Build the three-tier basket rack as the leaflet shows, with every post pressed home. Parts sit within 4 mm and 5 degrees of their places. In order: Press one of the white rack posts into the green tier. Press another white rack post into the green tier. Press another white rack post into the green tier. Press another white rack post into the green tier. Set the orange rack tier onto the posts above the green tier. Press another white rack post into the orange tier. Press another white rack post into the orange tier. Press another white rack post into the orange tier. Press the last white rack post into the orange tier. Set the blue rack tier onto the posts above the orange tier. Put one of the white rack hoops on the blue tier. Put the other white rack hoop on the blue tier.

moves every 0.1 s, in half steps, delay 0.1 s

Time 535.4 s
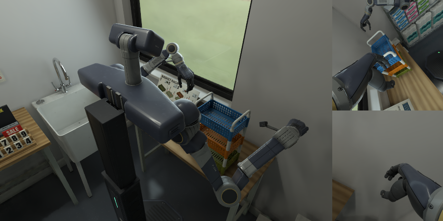C538 R640678431534588534562452562040t515519624i524574625m506574625r490540566l479539559e553689365 L522668521499600502430498572043t515483624i524424625m506424625r490460566l478461560e446663543

done
